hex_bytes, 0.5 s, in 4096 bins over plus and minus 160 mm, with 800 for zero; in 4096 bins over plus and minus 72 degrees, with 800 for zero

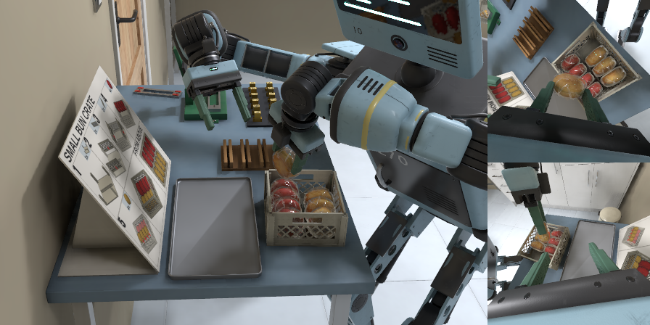R -28 538 1084, 36 67 -65, -87 0 -49, 75. L 93 584 1010, -9 90 42, 56 39 -73, 54. Base. Camera 756, 1 51 86, 100 -1 0

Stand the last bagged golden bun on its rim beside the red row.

7FB8007FE80080080051EA3278C8946DE884DA388C800800800
